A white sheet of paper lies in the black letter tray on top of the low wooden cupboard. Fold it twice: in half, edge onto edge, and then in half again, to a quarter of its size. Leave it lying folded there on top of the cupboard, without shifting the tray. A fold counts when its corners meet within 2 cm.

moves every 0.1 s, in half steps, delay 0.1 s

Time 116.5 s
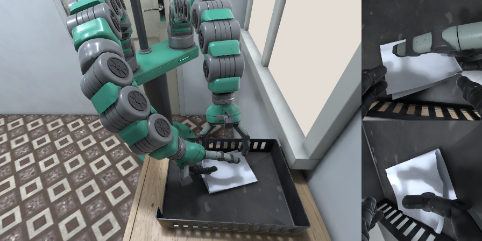C542 R517619329564576509423564510066t500425646i512486624m488531647e450529369 L526610338502593464400505506098t500558646i512444647m488443647e516534426

hold
L514504491498516501500
L528510480494530502500
L539512475491536501500
L534508476491536501500
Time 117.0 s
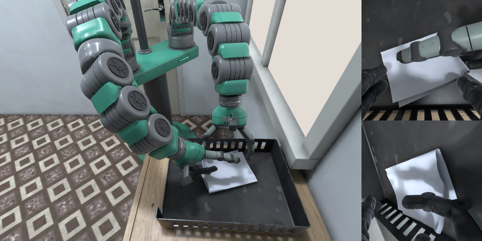C542 R517619329564576509423564510066t500425646i512486624m488531647e450529369 L529612336497592462402505519098t500559646i512444647m488443647e520538425

L529508482494530502500
L519512485494522502500
L515508486494516502500
L513514494496514500500e523570492
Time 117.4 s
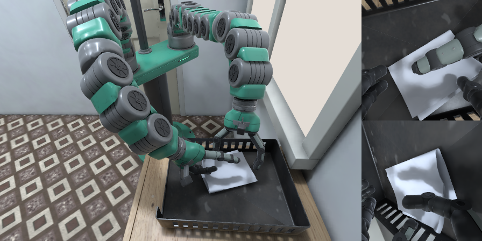C542 R517619329564576509423564510066t500425646i512486624m488531647e450529369 L534613332488591459408505538098t500559646i512444647m488443647e530549423

L511518495496510500500e519548497
L508528497e510504501
L505526497
L502526499
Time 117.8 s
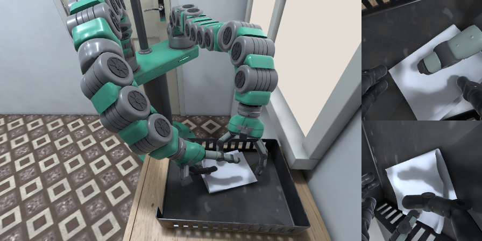C542 R517619329564576509423564510066t500425646i512486624m488531647e450529369 L536618332486590459410506544098t500559646i512444647m488443647e534558422

L501522497
L500522500
L499522503
L501522502
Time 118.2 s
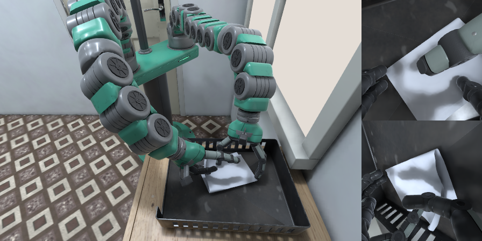C542 R517619329564576509423564510066t500425646i512486624m488531647e450529369 L537622331486590458410506543098t500559646i512444647m488443647e534558422

L500512500500500500500
Lt500499500
R501500494498498501500
R505500490497494499500 L502508499
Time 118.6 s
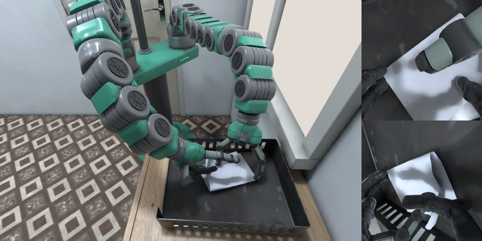C542 R517619329564576509423563510066t500425646i512486624m488531647e450529369 L536624332485590459410504543098t500558645i512444647m488443646e534559422

R507500489497492499500
R507498489497492499500
R506496487497492499500
R505498485497492499500
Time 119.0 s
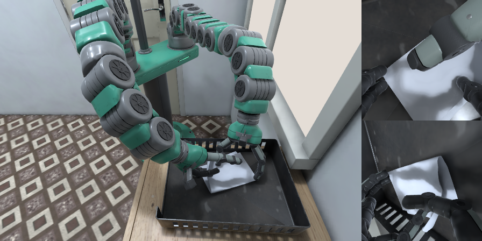C542 R518619327564576512423564504066t500425646i512486624m488531647e452531368 L536624332485590459410505543098t500559645i512444647m488443646e534559422

R504502488497494499500
R505502490497496499500
R505500490497496499500 Lt500499501
R504500488497496499500
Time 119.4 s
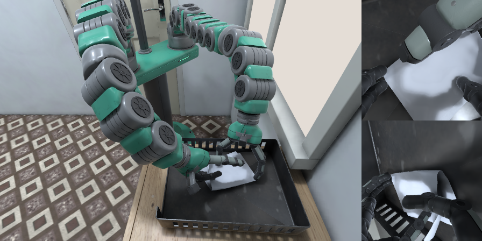C542 R519619325563576513423564500066t500425646i512486624m488531647e453533366 L536624332485590459410505543098t500559645i512444647m488443646e534559422

R504500488497496499500
R504500488497496499500 Lt500498500
R505500490497494499500
R504498491
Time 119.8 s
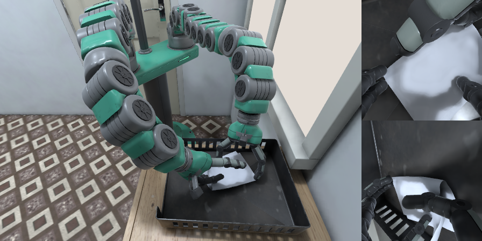C542 R520619322563576514423564496066t500425646i512486624m488532647e455535365 L536624332485590459410504543098t500559645i512444647m488443646e534559422

R503498493497498499500 Lm500500501
Lt500498501
hold
hold
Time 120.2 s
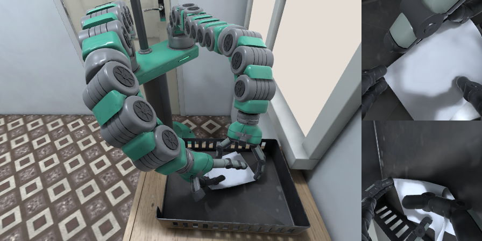C542 R521618321563577514423564494066t500425646i512486624m488531647e456536364 L536624332485590459410505543098t500558645i512444647m488443647e534559422

L502498499
L501486497
L501474497
L499472498t500501500
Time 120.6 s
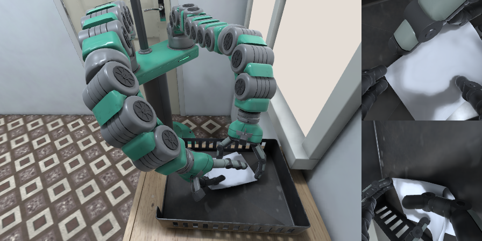C542 R521618321563577514423564494066t500425646i512486624m488531647e456536364 L537622331485590459410505543097t500557646i512444647m488443647e534559422

L498466501500498500500m500500499
L496460500500494500500t500501499
L495454503502488499500
L493454504502484499500
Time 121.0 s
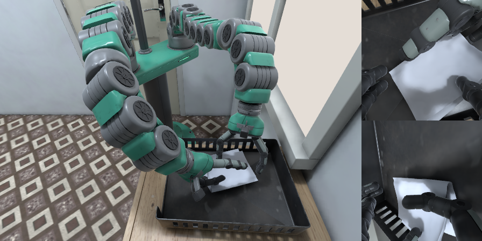C542 R521618321563577514423564494066t500425646i512486624m488531647e455536364 L536614332487590458409505541097t500558646i512444647m488443647e533556422

L488458508502478499500
L483466511503474498500
L479480511504468500500
L478488509503464501500
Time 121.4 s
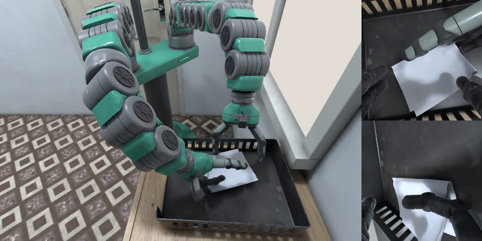C542 R521618321563577514423564494066t500425646i512486624m488531647e455536364 L534606333494591458403506525098t500558645i512444647m488443646e527542424

L476498511503464501500
L477492508502466499500
L485498507503478498500
hold
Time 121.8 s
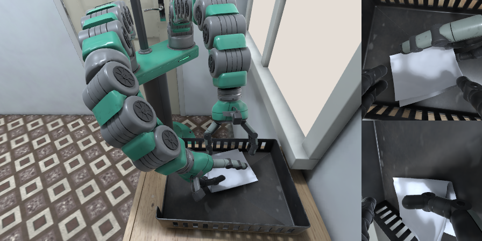C542 R521618321563577514423564494066t500425646i512486624m488531647e456536364 L529605335504591459400505500098t500558645i512444647m488443646e517534426

L500500500500498500500
hold
hold
L499518491
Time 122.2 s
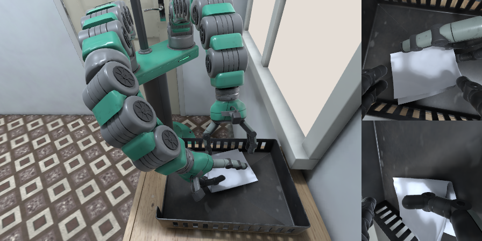C542 R521618321563577514423564494066t500425646i512486624m488531647e455536364 L529605335505591459400505498098t500558645i512444647m488443646e516534426

L500534481
L499540487
L497532499499500498500
L495526508
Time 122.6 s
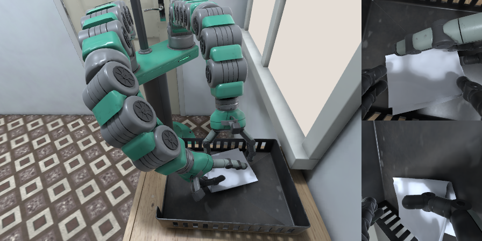C542 R521618321563577513423564494066t500425646i512486624m488531647e455536364 L529611333505591460400505499098t500558645i512444647m488443646e516540423

L495526510
L495522508
L494524509
L497518507
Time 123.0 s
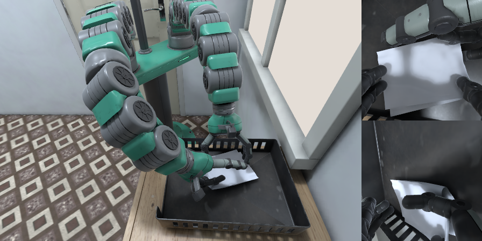C542 R521618321563577514423564494066t500425646i512486624m488531647e455536364 L527617335506591459400506499098t500558645i512444647m488443646e515539424

hold
L500500500
hold
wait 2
R500498500 L500504500
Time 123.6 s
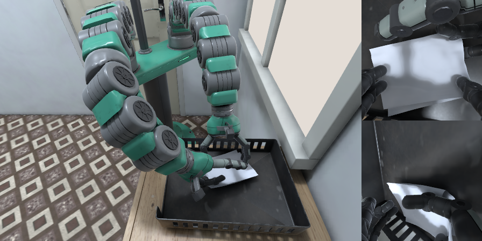C542 R521618321563577514423564494066t500425646i512486624m488531647e455536364 L527618335506591459400506499098t500558645i512444647m488443646e515539425

R500496500 L500510500
R500494500502498499500 L499512498
R500494500 L499512498
R502496499 L500510500
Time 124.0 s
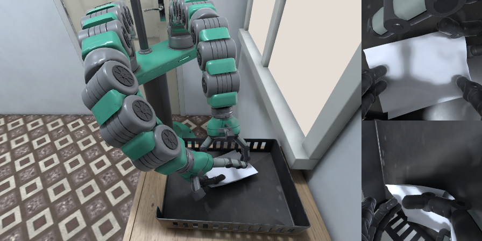C542 R521617321563576515424564494066t500425646i512486624m488531647e455536364 L527620335506591459400506499098t500558645i512444647m488443646e515540424

R502496499 L500510500
hold
hold
hold
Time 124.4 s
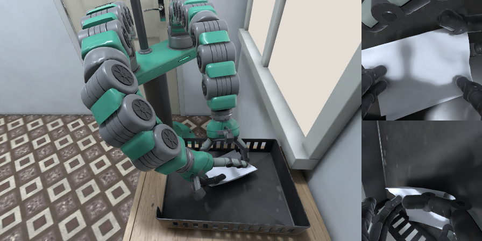C542 R521617321563576515424564494066t500425646i512486624m488531647e455536364 L527622335506591459400506499098t500558645i512444647m488443646e515542424

hold
Ri500508509
Ri500510509
Ri500509509
Ri500508507
Ri500505506
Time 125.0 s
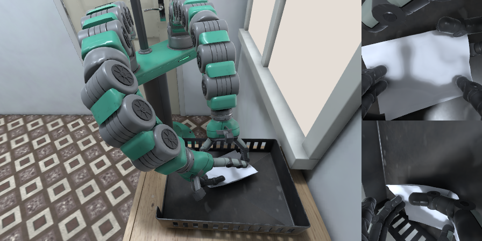C542 R521617321563576515424564494070t500425646i512494632m488531647e455536364 L527622335506591459400506499098t500558645i512444647m488443646e515541424

Ri500505506
Ri500505505
Ri500505505
Ri500505505
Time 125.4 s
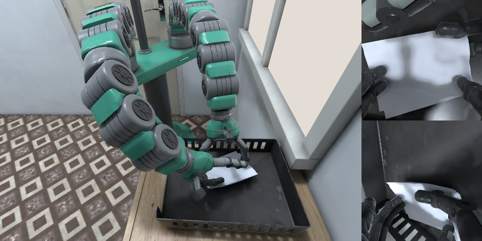C542 R521617321563576515424564494074t500425646i512500639m488532647e455536364 L527622335506591459400506499098t500558645i512444647m488443646e515541424

Ri500505505
Ri500505504
Ri500504503
Ri500503502
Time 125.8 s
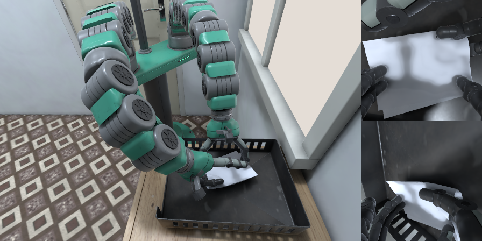C542 R521617321563576515424564494076t500425646i512505645m488532647e455536364 L527622335506591459400506499098t500558645i512444647m488443646e515541424

hold
Ri500498499
Ri500488493 Lt500501501
hold
Ri500490493
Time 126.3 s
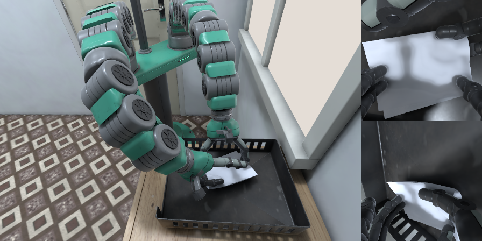C542 R521617321563576515424564494074t500425646i512501643m488532647e455536364 L527622335506591459400506499098t500558646i512444647m488443646e515541424

Ri500493494
Ri500495494 Lt500500499
Ri500496494
Ri500496495
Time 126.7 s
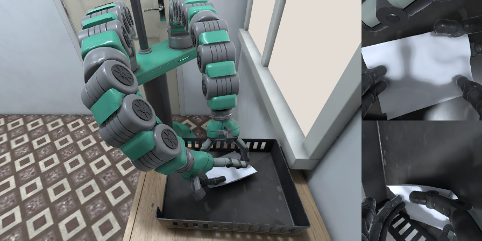C542 R521617321563576515424564494070t500425646i512492635m488531647e455536364 L527622335506591459400506499098t500558646i512444647m488443646e515542424

Ri500497494
Ri500497494
hold
hold
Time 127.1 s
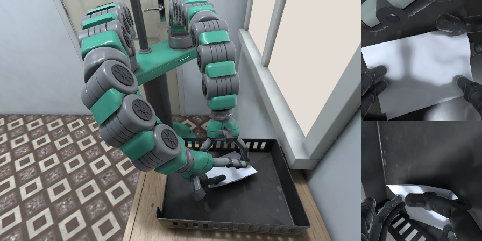C542 R521617321563576515424564494068t500425646i512488628m488531647e455536364 L527622335506591459400506499098t500558645i512444647m488443646e515542424

R500504500 L502492499
R500506500 L503484501
R500508500 L503478501498500501500
R500508500499500503500 L502476499
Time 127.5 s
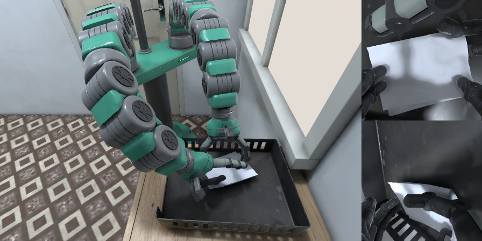C542 R521618321563576515424564494067t500425646i512487627m488531647e456537364 L527620335506591459400506499098t500559645i512444647m488443646e515541424

R501506502 L503474501
R501502502500500500500 L503472501
L504470500
L503472501
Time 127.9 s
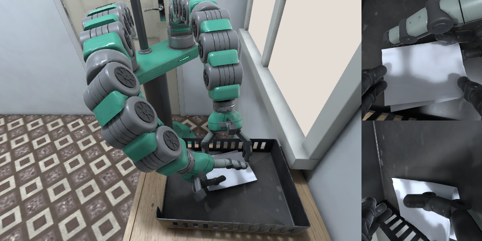C542 R521619321563577515423564494067t500425646i512487626m488531647e456537364 L528614335505591459400505499098t500559645i512444647m488443646e515537425

L503482501
L500494500
hold
hold
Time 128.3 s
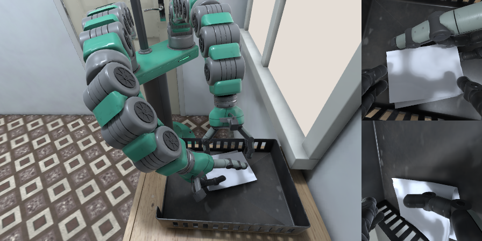C542 R521619321563577515423564494067t500425646i512487626m488531647e456537364 L528611335505591459400505499098t500559645i512444647m488443646e516535426

hold
L500508500501504513500t500502500i500497500m500498500
L500516500500510526500t500508500i500491500m500492500
L502520499498514530500t500509500i500489500m500489500
R499500498 L501518497496514531500t500508500
